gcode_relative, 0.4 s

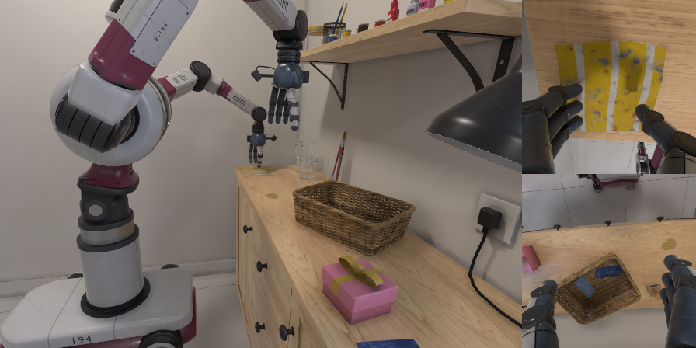R 532 -81 312, 0 0 -100, 0 100 0, 126, tips 0 -75 145, 23 74 147, 0 74 147, -23 74 147. L 583 508 49, 0 0 -100, 0 -100 0, 65, tips 0 42 145, 23 -41 146, 0 -41 146, -23 -41 146. Camera 289 -844 391, 22 93 -28, 98 -22 3

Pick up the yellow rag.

T2 G91 G1 X-1.1 Y-0.4 Z-17.4 A0.0 B0.0 C0.0 S68.6
